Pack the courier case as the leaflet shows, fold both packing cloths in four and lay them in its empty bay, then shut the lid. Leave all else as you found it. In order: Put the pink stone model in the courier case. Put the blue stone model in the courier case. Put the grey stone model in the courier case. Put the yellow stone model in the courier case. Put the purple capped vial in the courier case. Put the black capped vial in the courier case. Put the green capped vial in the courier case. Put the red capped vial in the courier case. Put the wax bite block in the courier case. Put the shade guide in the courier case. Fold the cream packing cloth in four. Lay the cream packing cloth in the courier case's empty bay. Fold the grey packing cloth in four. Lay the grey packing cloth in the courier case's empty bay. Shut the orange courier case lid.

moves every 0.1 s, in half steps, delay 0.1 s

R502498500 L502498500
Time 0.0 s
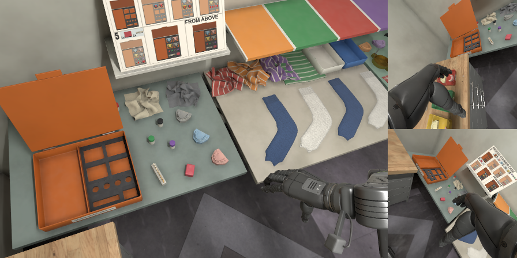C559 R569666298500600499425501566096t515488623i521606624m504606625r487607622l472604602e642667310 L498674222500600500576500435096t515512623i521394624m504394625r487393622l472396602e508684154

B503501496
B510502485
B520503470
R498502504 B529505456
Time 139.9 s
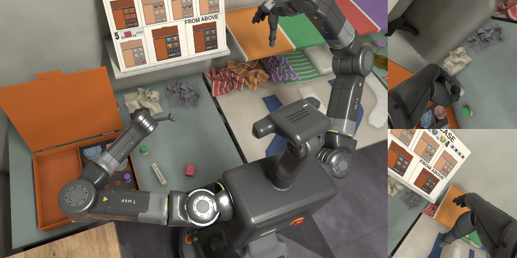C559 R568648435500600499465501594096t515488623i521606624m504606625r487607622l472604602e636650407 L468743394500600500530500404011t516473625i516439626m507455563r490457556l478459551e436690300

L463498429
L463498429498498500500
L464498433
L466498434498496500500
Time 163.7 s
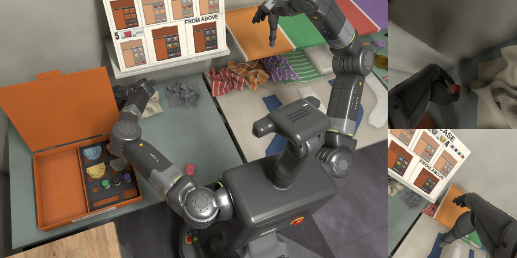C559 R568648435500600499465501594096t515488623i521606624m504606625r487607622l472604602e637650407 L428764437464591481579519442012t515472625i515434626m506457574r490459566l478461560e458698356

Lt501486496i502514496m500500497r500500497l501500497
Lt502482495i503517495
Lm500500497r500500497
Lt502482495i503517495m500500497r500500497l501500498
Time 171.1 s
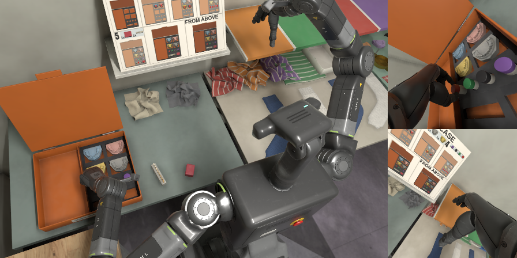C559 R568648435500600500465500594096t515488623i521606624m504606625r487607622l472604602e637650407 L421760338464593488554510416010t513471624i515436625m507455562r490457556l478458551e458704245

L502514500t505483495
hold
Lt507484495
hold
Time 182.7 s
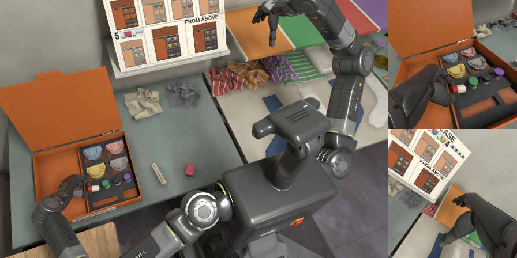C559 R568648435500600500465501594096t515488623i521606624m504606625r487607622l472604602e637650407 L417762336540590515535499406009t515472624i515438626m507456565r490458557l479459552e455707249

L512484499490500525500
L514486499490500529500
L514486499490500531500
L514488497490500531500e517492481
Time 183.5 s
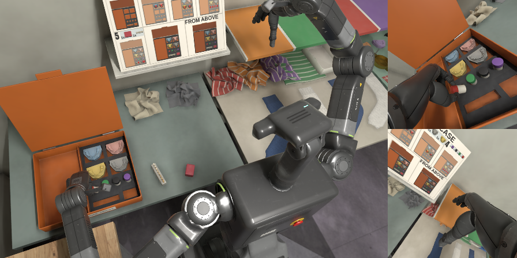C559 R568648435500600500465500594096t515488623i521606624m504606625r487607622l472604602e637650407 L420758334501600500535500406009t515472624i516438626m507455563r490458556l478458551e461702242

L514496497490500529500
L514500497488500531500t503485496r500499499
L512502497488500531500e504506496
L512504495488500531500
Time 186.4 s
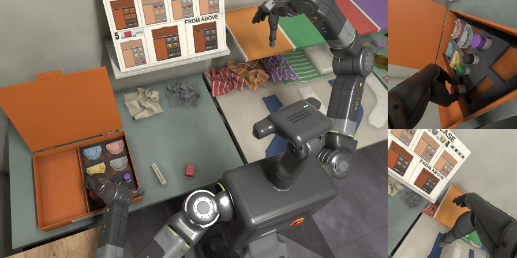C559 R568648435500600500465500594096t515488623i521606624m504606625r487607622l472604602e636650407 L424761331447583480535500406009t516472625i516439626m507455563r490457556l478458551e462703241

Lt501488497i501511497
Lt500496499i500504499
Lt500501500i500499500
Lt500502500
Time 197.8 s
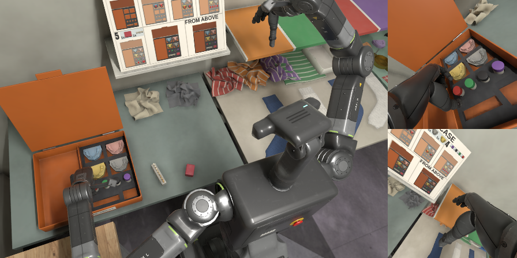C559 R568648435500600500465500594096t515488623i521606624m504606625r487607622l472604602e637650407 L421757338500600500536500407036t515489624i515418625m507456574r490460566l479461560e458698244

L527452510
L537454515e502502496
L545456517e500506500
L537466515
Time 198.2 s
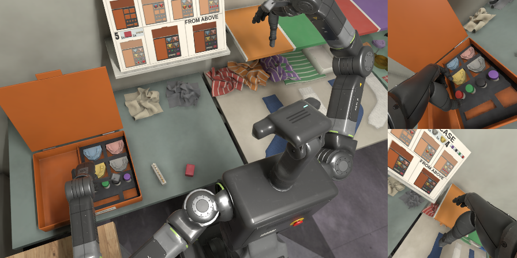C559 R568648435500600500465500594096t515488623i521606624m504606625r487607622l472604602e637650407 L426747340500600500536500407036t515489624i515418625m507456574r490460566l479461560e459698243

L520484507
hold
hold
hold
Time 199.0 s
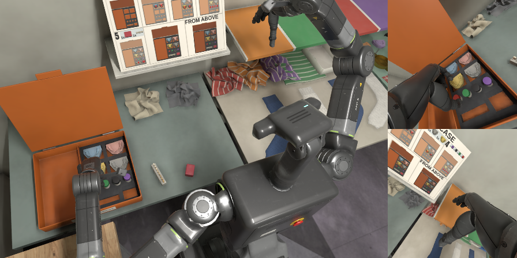C559 R568648435500600500465500594096t515488623i521606624m504606625r487607622l472604602e637650407 L431743342500600500536500407036t515489624i515418625m507456574r490460566l479461560e458698244

L506498506 B498503500
L507498509 B497504500
L507498513 B496506500
L509498515 B495507500
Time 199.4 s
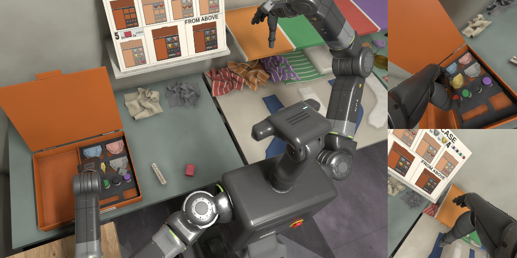C559 R567648433500600500465501594096t515488623i521606624m504606625r487607622l472604602e636650406 L431743342500600500536500407036t515489624i515418625m507456574r490460566l479461560e457698243

L511498515 B495507500
L515498517 B494508500
L517498521 B493509500
L515498521 B493509500
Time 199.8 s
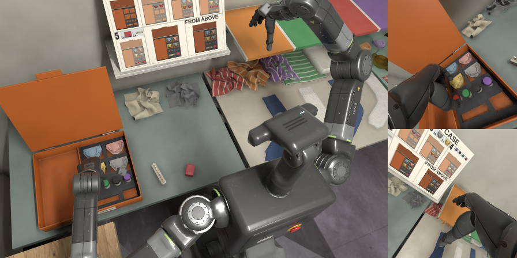C559 R565648430500600500465501594096t515488623i521606624m504606625r487607622l472604602e634650402 L431743342500600500536500407036t515489624i515418625m507456574r490460566l479461560e453697242

L516498523 B493510500
L518498525 B492511500
L518498525 B491512500
L518498525 B491512500
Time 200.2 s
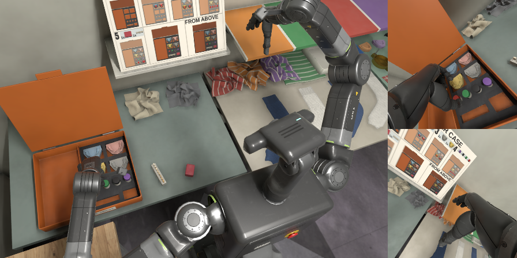C559 R561648425500600499465501594096t515488623i521606624m504606625r487607622l472604602e631650398 L431744342500600500536500407036t515489624i515418625m507456574r490460566l479461560e446696241

L518496527 B491513500
L520498529 B490513500
L520498529 B490513500
L522498528 B490513500
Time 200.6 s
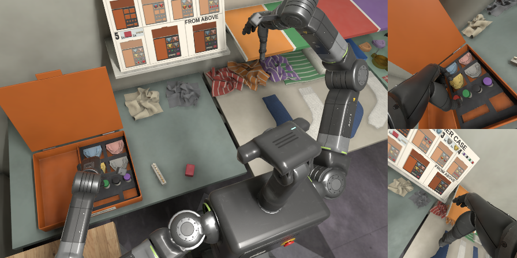C559 R558648419500600500465501594096t515488623i521606624m504606625r487607622l472604602e627650392 L431744342500600500536500407036t515489624i515418625m507456574r490460566l479461560e439696241

L520496527 B490514500
L520498529 B490514500
L520498529 B490513500
L520498529 B490513500
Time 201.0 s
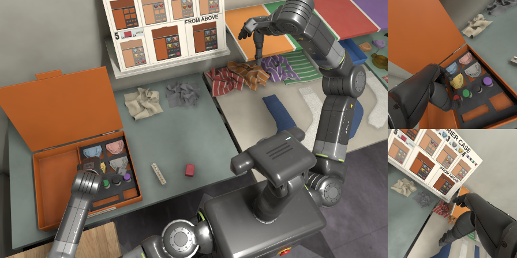C559 R553648413500600500465500594096t515488623i521606624m504606625r487607622l472604602e623650386 L431743342500600500536500407036t515489624i515418625m507456574r490460566l479461560e431695241

L522496530 B490513500
L520498527 B490513500
L518498525 B491512500
L516498523 B492512500
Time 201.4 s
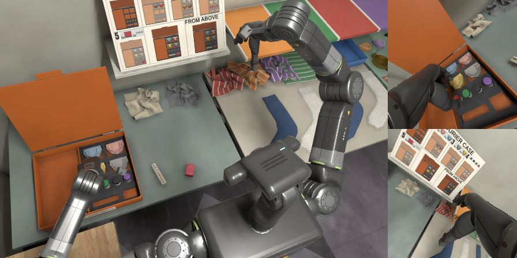C559 R550648407500600500465501594096t515488623i521606624m504606625r487607622l472604602e619650380 L431743342500600500536500407036t515489624i515418625m507456574r490460566l479461560e424694242

L516498525 B492511501
L516498523 B492510501
L517496521 B493509500
L517496519 B493509499
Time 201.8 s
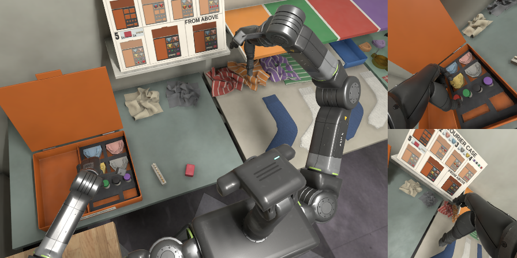C559 R546648402500600500465501594096t515488623i521606624m504606625r487607622l472604602e616650375 L431743342500600500536500407036t515489624i515418625m507456574r490460566l479461560e419694242

L513498517 B494508500
L511498515 B495507500
L509498513 B496506500
L509498511 B496505500
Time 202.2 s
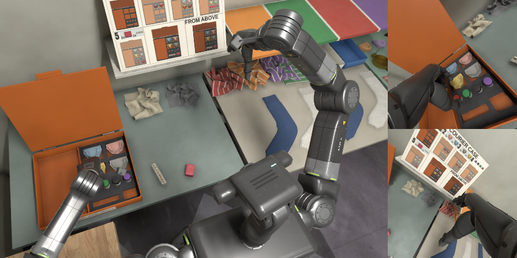C559 R544648399500600500465500594096t515488623i521606624m504606625r487607622l472604602e613650371 L431743342500600500536500407036t515489624i515418625m507456574r490460566l479461560e415693244

L507498509 B497504500
L506498506 B498503500
L504498504 B498502500
L504498502
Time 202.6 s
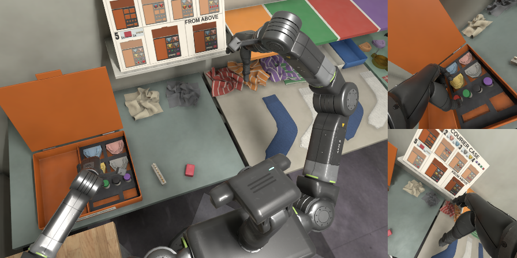C559 R543648397500600500465501594096t515488623i521606624m504606625r487607622l472604602e612650369 L431743342500600500536500407036t515489624i515418625m507456574r490460566l479461560e413693244

hold
hold
hold
hold
hold
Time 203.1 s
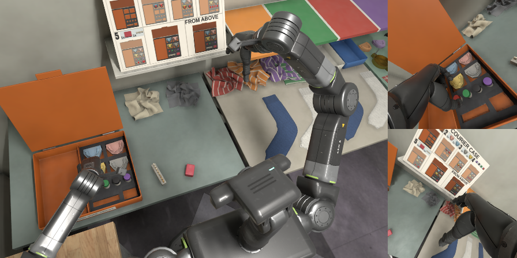C559 R543648397500600499465501594096t515488623i521606624m504606625r487607622l472604602e612650369 L431743342500600500536500407036t515489624i515418625m507456574r490460566l479461560e413693244

hold
L544498507498490500500
L583498514496478498500
L605498519496474498500
L605498521496474498500
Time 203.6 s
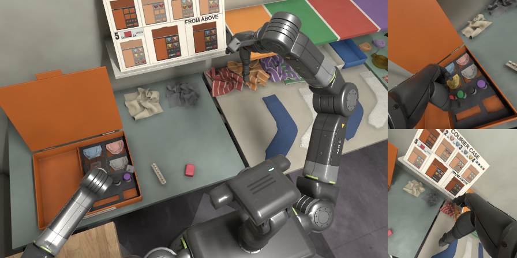C559 R543648397500600500465500594096t515488623i521606624m504606625r487607622l472604602e612650369 L439743343501600498543498410036t515489624i515418625m507456574r490460566l479461560e412693251

L601498521494474498500e507490633
L599500519494472498500e517488637
L595500518496472498500e531492636
L593502516496472496500e543498631
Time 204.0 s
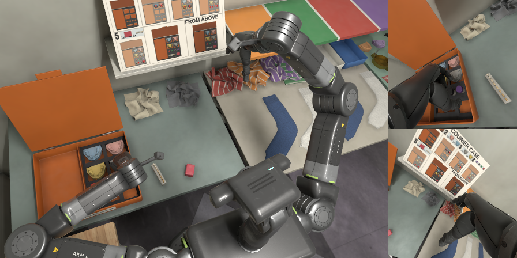C559 R543649397500600499465501594096t515488623i521606624m504606625r487607622l472604602e612650369 L460744348503600495560495420036t515489624i515418625m507456574r490460566l479461560e413691278

L587504516496468496500e550502624
L583504518496466496500e557490614
L579506519496466494500e567472603
L581508519496466494500e576460595
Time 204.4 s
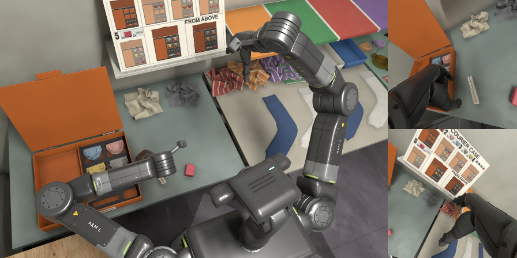C559 R543649397500600499465501594096t515488623i521606624m504606625r487607622l472604602e612650369 L479745352507600494576491436036t515489624i515418625m507456574r490460566l479461560e423690304

L581508517498466496500e582458588
L581508517498466496500e585460578
L579508519496466494500e588462566
L577508519496466494500e586466556
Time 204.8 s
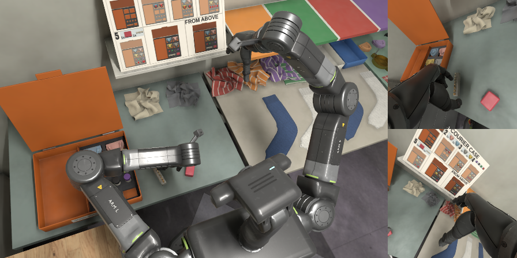C559 R543649397500600499465501594096t515488623i521606624m504606625r487607622l472604602e612650369 L496747356512599495589487457036t515489624i515418625m507456574r490460566l479461560e440682323

L571512517498466496500e577484547
L561522512498470496500
L546532507500478498500
L530534502500484498500
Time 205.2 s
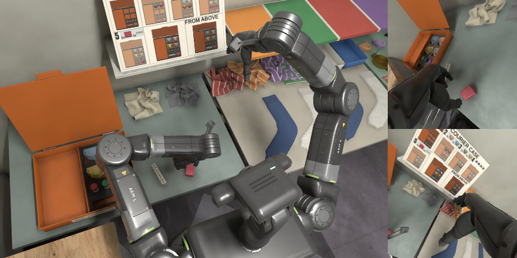C559 R544648397500600499465501594096t515488623i521606624m504606625r487607622l472604602e612650369 L511750361516599496597483480036t515489624i515418625m507456574r490460566l479461560e456679334

L514522499
hold
hold
hold
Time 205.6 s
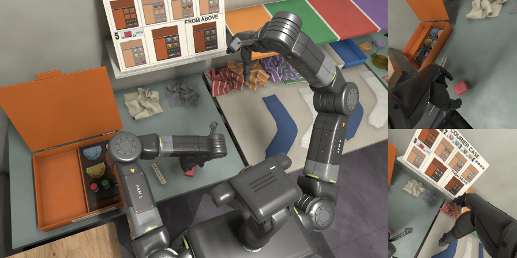C559 R544649397500600499465501594096t515488623i521606624m504606625r487607622l472604602e612650369 L516756361517598497598483487036t515489624i515418625m507456574r490460566l479461560e461683337

hold
hold
L496498498
L496498496
L496498494
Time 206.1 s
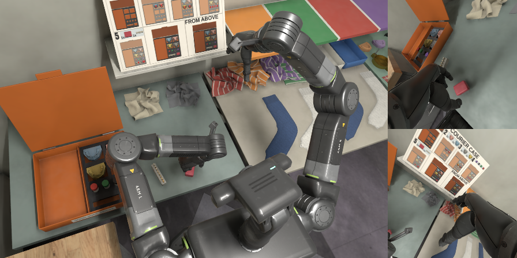C559 R544649397500600499465501594096t515488623i521606624m504606625r487607622l472604602e612650369 L515755361517598497598483487036t515489624i515418625m507456574r490460566l479461560e461683337

hold
hold
hold
L496512494508498505500
L495526490513498509500
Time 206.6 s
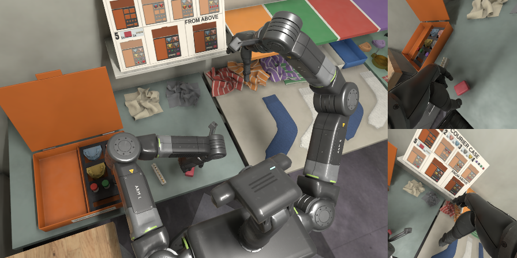C559 R544649397500600499465501594096t515488623i521606624m504606625r487607622l472604602e612650369 L515755361517598497598483487036t515489624i515418625m507456574r490460566l479461560e460683336

L495530486517498511500
L495528488517500511500e508532507
L497528490513500509500e494578502
L495526492510498507500e484604495
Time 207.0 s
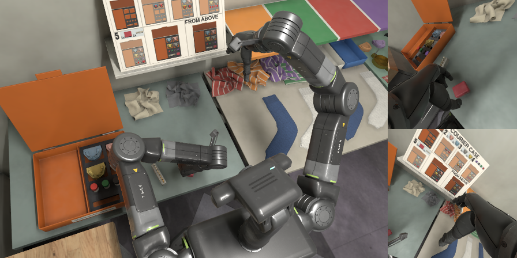C559 R544648397500600499465501594096t515488623i521606624m504606625r487607622l472604602e612650369 L514761359510599508599491487036t515489624i515418625m507456574r490460566l479461560e463687338

L494524496e487582491
L496520498e496536496
L498518498e500514498
L500516496
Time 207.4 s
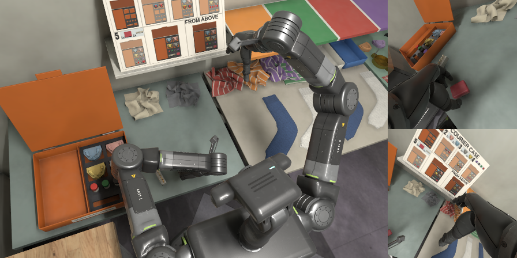C559 R543649397500600499465501594096t515488623i521606624m504606625r487607622l472604602e612650369 L513767359507599512599495487036t515489624i515418625m507456574r490460566l479461560e461703337

L500508498
hold
hold
hold
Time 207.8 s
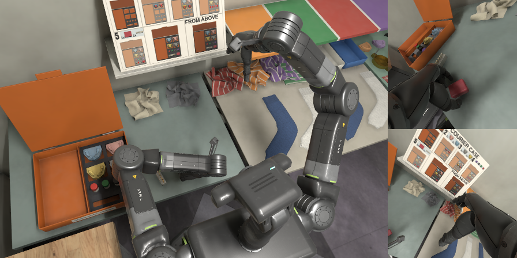C559 R544649397500600499465501594096t515488623i521606624m504606625r487607622l472604602e612650369 L513769359507599512599495487036t515489624i515418625m507456574r490460566l479461560e461704337

Lt500495500i500505500
hold
Li500505500
Lt500496500i500505500
Lt500496500i500504500
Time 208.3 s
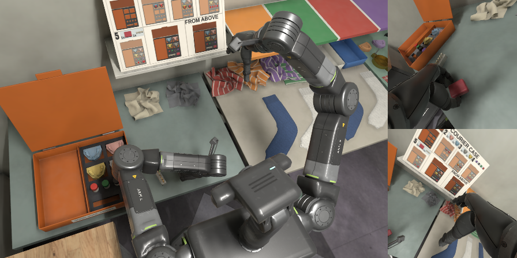C559 R544649397500600499465501594096t515488623i521606624m504606625r487607622l472604602e612650369 L513769359507599512599495487030t515484624i515423625m507456574r490460566l479461560e461704337

Li500504500
Lt500496500i500504500
Lt500496500i500504500
Lt500496500i500504500
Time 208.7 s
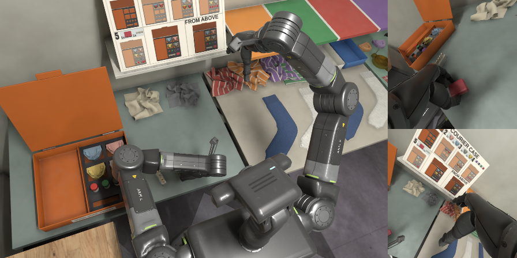C559 R544649397500600499465501594096t515488623i521606624m504606625r487607622l472604602e612650369 L513769359507599512599495487024t515481624i515428625m507456574r490460566l479461560e461704337

Lt500496500i500504500
hold
Lt501487497i501512497m500500498r500499498l500500498
Lt502478494i503521493m500500497r500500497
L500500498t502475492i503524492m500500497l501500497
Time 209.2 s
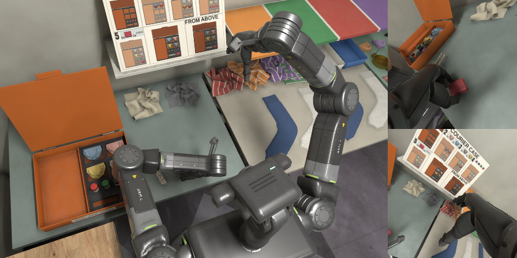C559 R544649397500600499465501594096t515488623i521606624m504606625r487607622l472604602e612650369 L513769359507599512599495487018t515477624i515431625m507456573r490460565l479461559e461704337

Lt502474492i504525491m500500497r500500497
Lm500500497r500500497l501499497
Li504525492m500500497r500500497
Lm500500497r500500497l500500498
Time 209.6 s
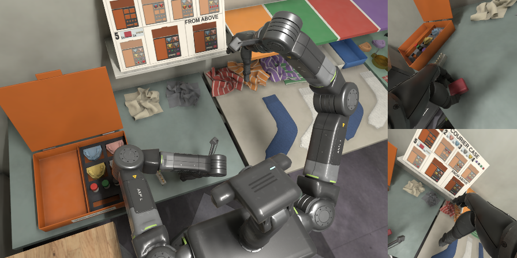C559 R544649397500600499465501594096t515488623i521606624m504606625r487607622l472604602e612650369 L513769359507599512599495487017t515476624i516431625m507456570r490460561l479460555e461704337

Lm500500497r500500497l500500498
L498492498
L498478498m500500497r500499498l500499498e498480502
L498468498e500462504
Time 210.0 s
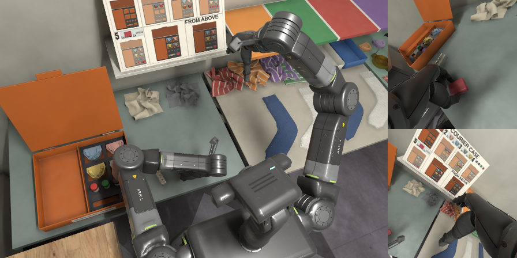C559 R544649397500600499465501594096t515488623i521606624m504606625r487607622l472604602e612650369 L513768359507599512599495487017t515476624i516431625m507456566r491460558l479460553e461704337

L498466498e500460504
L486462493500506500500m500499498r499499499l500499499e482464495
L469458486498518498500e455464481
L455456483496528496500e436446468
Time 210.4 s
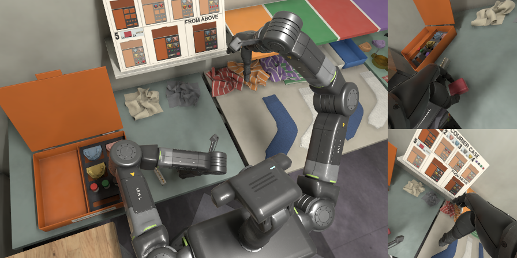C559 R544649397500600499465501594096t515488623i521606624m504606625r487607622l472604602e612650369 L511761358507599512599495484017t515476624i516431625m507455564r490459557l479459552e460697337

L449460481496532496500t503475492r500499499e435432460
L447462480496530496500e433438451
L447466478494530498500
L447470480494532498500
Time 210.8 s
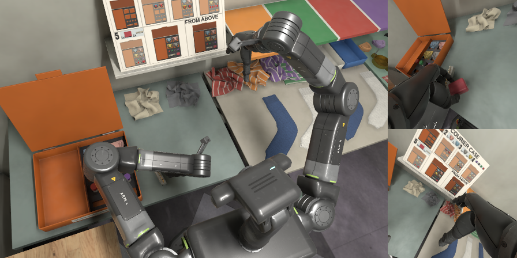C559 R543649397500600499465501594096t515488623i521606624m504606625r487607622l472604602e612650369 L501753354513599507592491462017t515476624i516431625m507455563r490458556l478458551e446684329

L447476480496532496500
L445482478498534496500
L445488478498534496500
L443490478498534496500
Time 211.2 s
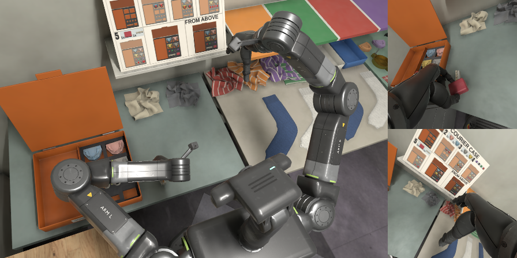C559 R543649397500600499465501594096t515488623i521606624m504606625r487607622l472604602e612650369 L490749349516599501580487441017t515476624i516431625m507455563r490458556l478459551e430680313

L441492478500534496500
L441492478500534494500t504476493r500499499
L443492476498534494500
L443492476498532496500
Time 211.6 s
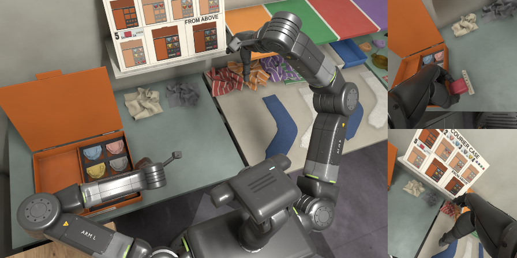C559 R543648397500600499465501594096t515488623i521606624m504606625r487607622l472604602e612650369 L477747345520598495562484423018t516476624i516431625m507455563r490458556l478459551e417682290

L445496476498528498500
L445500476498522498500
L445500476498518500500
L446502474498518500500
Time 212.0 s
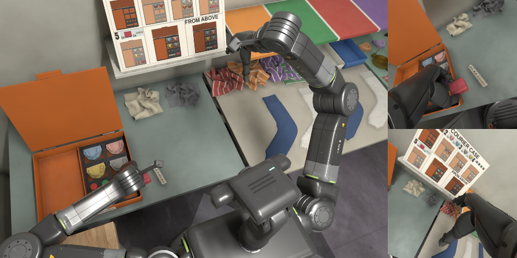C559 R543648397500600499465501594096t515488623i521606624m504606625r487607622l472604602e612650369 L465747339521597490546481413018t516476624i516431625m507455563r490457556l478459551e412686268

L448504474498516500500
L453512477498514500500
L465522484500510500500
L481532491
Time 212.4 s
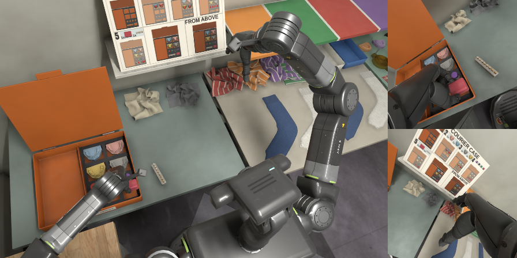C559 R543648397500600499465501594096t515488623i521606624m504606625r487607622l472604602e612650369 L454749334520597487536480409018t516476624i516431625m507455563r490457556l478459551e412690251

L494536498
L500538500500500502500
L500538500
L500528500
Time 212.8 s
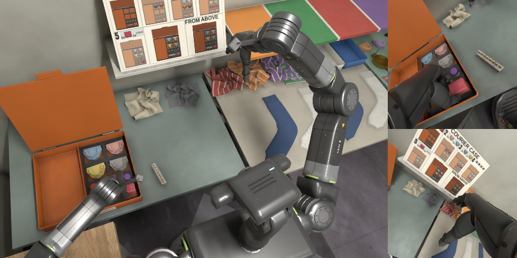C559 R543648397500600499465501594096t515488623i521606624m504606625r487607622l472604602e612650369 L452758334519597486535480408018t516476624i516431625m507455563r490457556l478459551e412692249

L500512500500500500500
hold
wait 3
L504496500
L506496500
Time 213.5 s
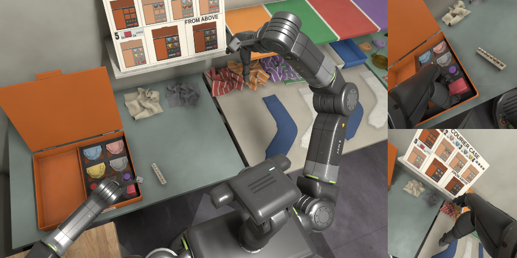C559 R543648397500600499465501594096t515488623i521606624m504606625r487607622l472604602e612650369 L452761334519597486535480408018t516476624i516431625m507455563r490457556l478459551e412693250

hold
hold
hold
L500504500
L498510500
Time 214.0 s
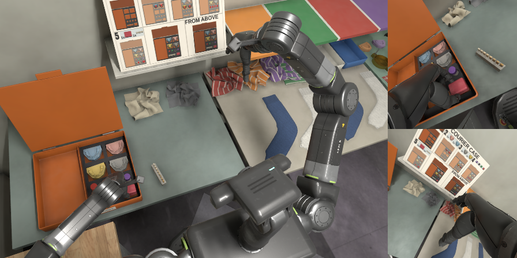C559 R543648397500600499465501594096t515488623i521606624m504606625r487607622l472604602e612650369 L453761334519597486535480408018t516476624i516431625m507455563r490457556l478459551e412693250

L500512500
L502510500
L502508500
L502506500
